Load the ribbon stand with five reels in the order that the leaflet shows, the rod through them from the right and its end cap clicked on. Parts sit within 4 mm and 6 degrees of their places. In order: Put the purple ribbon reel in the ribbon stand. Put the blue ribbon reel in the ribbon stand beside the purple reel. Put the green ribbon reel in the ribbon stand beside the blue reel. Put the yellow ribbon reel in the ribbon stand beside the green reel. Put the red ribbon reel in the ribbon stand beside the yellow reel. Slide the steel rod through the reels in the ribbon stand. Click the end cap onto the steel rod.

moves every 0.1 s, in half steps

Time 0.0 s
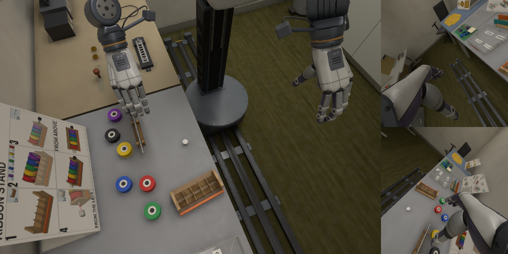C562 R460630344500600500533500406096t515488623i521606624m504606625r487607622l472604602e444523422 L572620329500600500467500594096t515512623i521394624m504394625r487393622l472396602e606621404

hold
R500496500 L500496500
R500484500e500484500 L500484500e500484500
R500466500e500466500 L500466500e500466500
R500450500e501452502 L500450500e500452500
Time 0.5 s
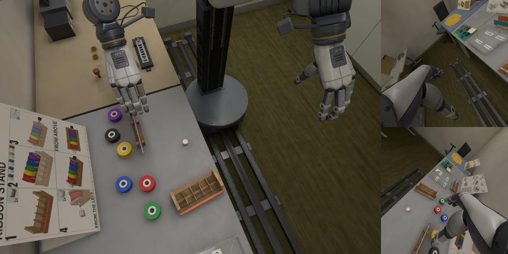C562 R460626344500600500533500406096t515488623i521606624m504606625r487607622l472604602e444520422 L572617329500600500467500594096t515512623i521394624m504394625r487393622l472396602e606617404

R500442500e508448504 L501442502e499448498
R500446500e505450504 L500446500e499450498
R500452500e501454502 L500454500e500454500
R500456500e499456498 L499456498e500454500
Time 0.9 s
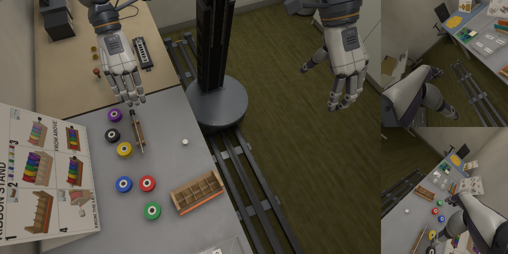C562 R460616344500600500533500406096t515488623i521606624m504606625r487607622l472604602e445510423 L572606329500600500467500594096t515512623i521394624m504394625r487393622l472396602e606608404

R500456500e500454500 L500454500e500454500
R500458500e499456498 L500456500e500456500
R500460500e495458496 L500460500e501458502
R500472500e489468493 L500474500e502468503
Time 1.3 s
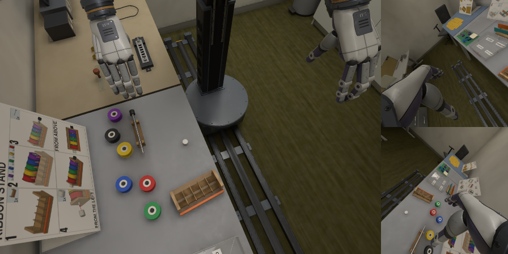C562 R460607344500600500533500406096t515488623i521606624m504606625r487607622l472604602e445501423 L572597329500600500467500594096t515512623i521394624m504394625r487393622l472396602e606599404

L500488500
hold
hold
hold
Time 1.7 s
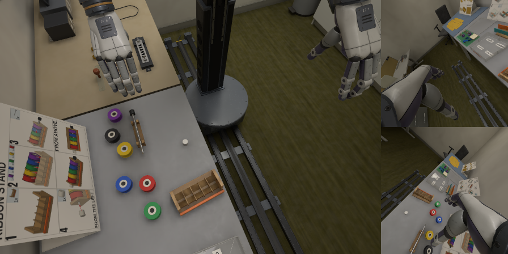C562 R460606344500600500533500406096t515488623i521606624m504606625r487607622l472604602e444499422 L572596329500600500467500594096t515512623i521394624m504394625r487393622l472396602e606597404

hold
hold
B503500495
B510500484
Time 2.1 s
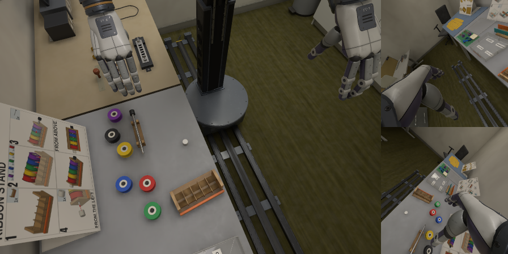C562 R460605344500600500533500406096t515488623i521606624m504606625r487607622l472604602e444499422 L571596329500600500467500594096t515512623i521394624m504394625r487393622l472396602e606597403

B520500468
B530500453
B539502440
B544504432
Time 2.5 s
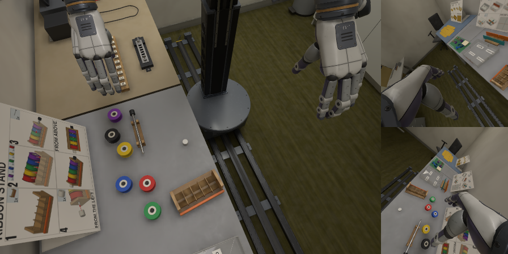C562 R447605344500600500521500402096t515488623i521606624m504606625r487607622l472604602e441499423 L556596315500600500479500598096t515512623i521394624m504394625r487393622l472396602e600597385

B548506427
B549508423
B548511424
B544513429
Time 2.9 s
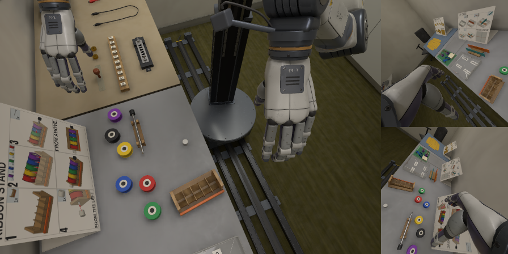C562 R429606347500600500500500400096t515488623i521606624m504606625r487607622l472604602e440499427 L529596296500600500500500600096t515512623i521394624m504394625r487393622l472396602e587596355

B539514436
B531513447
B523511459
B515507474
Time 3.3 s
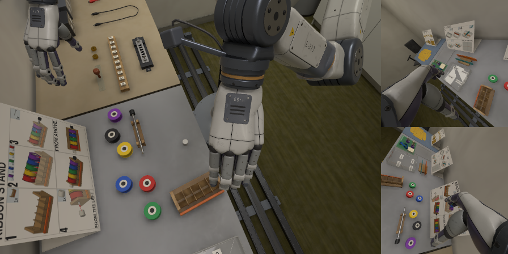C562 R419606352500600500484500401096t515488623i521606624m504606625r487607622l472604602e442499430 L510596286500600500516500599096t515512623i521394624m504394625r487393622l472396602e576596336

hold
hold
hold
hold
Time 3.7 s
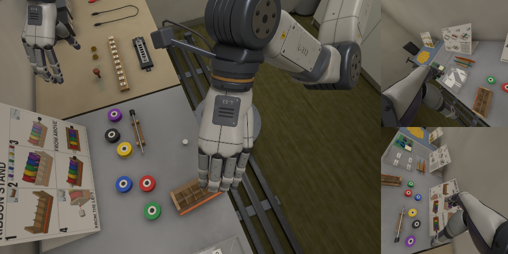C562 R418606354500600500482500402096t515488623i521606624m504606625r487607622l472604602e443499430 L507596286500600500518500598096t515512623i521394624m504394625r487393622l472396602e575596334

hold
hold
hold
hold
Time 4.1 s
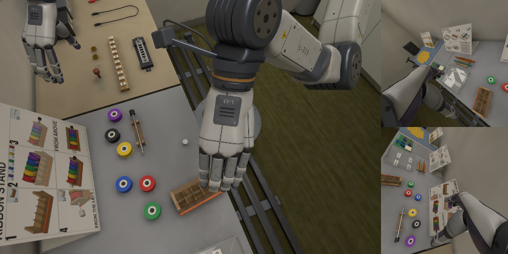C562 R418606353500600500482500402096t515488623i521606624m504606625r487607622l472604602e443499430 L507596285500600500518500598096t515512623i521394624m504394625r487393622l472396602e575597334

hold
hold
Rr500498500
Ri501500500m501500500r500475500l501490505
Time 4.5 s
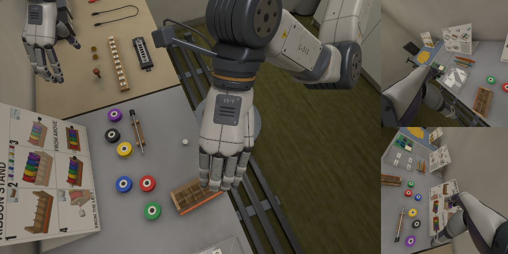C562 R418606354500600500482500402096t515488623i521606624m504606625r487606622l472604602e443499430 L507596286500600500518500598096t515512623i521394624m504394625r487393622l472396602e575597334

Ri502500500m502500500r501445484l504460505
Rr502440459l507438484
Ri502500500r502461446l506447457
Rr502487462l503475456
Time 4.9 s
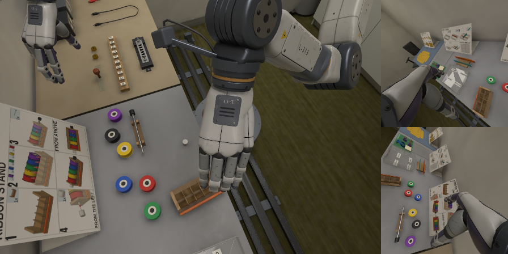C562 R418606354500600500482500402096t515488623i523605624m506606625r489541584l478542588e443499430 L507596286500600500518500598096t515512623i521394624m504394625r487393622l472396602e575597334

Rl500497472
Rr500500495l500501493
R500508500501500502500t500506501i500491501m500493500r500500498l500501496
R501534507502496509500t500512501i500485501m500488500
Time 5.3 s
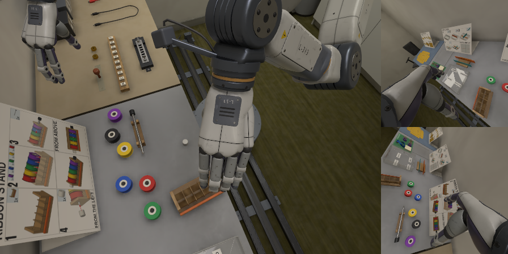C562 R418606354499600500482500402096t515489623i524603625m506605625r490540566l478539562e443499430 L507596286500600500518500598096t515512623i521394624m504394625r487393622l472396602e575597334

R501566514502492519500t500513501m500488500
R500590520504490525500t500506500i500496500m500495500l501500499
R497598522504490528500t500505500i500499500m500495500
R497600522502490529500t500506500i500497500m500497500r500500499
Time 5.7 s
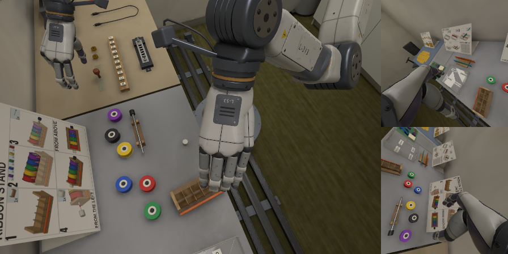C562 R417621357485599502488500401077t515501624i524592626m506594625r490540566l479539560e432508430 L507596286500600500518500598096t515512623i521394624m504394625r487393622l472396602e575597334

R500604523503488530500t500514501i499492500m500493500r500500497l500500498e429586490
R502604522503488530500t500506500i500498500m500497500r500500499l500499500e434594483
R500602523500488530500t500497500i500502500m501500500r500500501l500500501e438602485
R500602523500490530500l500500501
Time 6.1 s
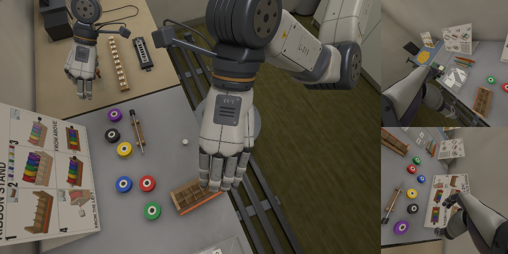C562 R417642361465594502496500400064t515509625i524588626m506589625r490540565l479539559e418527427 L507596286500600500518500598096t515512623i521394624m504394625r487393622l472396602e575597334

R500604523500490530500
R500606523500488530500
R500604523498488530500
R498602524498488530500
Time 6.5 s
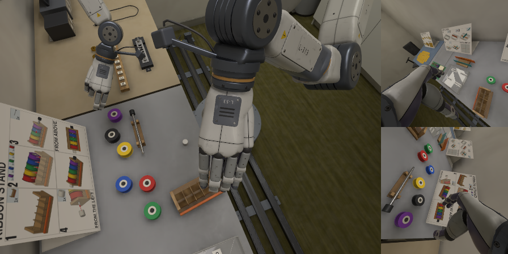C562 R416662366446584498504500400071t515504625i524590625m507590625r490540566l479539560e409555432 L507596285500600500518500598096t515512623i521394624m504394625r487393622l472396602e575597334

R497602525498490530500
R497600525498490530500
R501594524497490525500
R504572515498492520500
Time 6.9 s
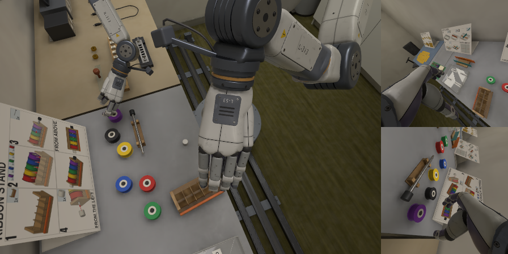C562 R415681371431572493510500401071t515504625i524590625m507590625r490540566l479539560e413589451 L507596286500600500518500598096t515512623i521394624m504394625r487393622l472396602e575597334

R505548509497494512500
R502522503
R501508502500498503500
hold
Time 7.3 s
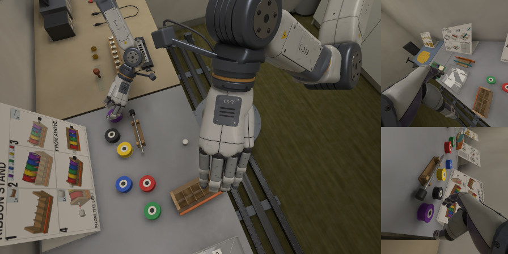C562 R415687372427568490513500401071t515504625i524590625m507590625r490540566l479539560e417597454 L507596286500600500518500598096t515512623i521394624m504394625r487393622l472396602e575597334

R500500500
hold
hold
R500520497
R500538497500500497500
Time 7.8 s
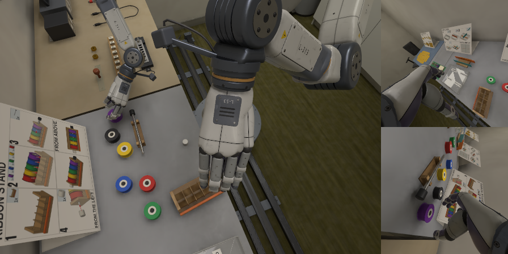C562 R415688371427568490513500401071t515504625i524590625m507590625r490540566l479539560e418599455 L507596286500600500518500598096t515512623i521394624m504394625r487393622l472396602e575597334

R502548499
R500546500
R502540499
R500530500
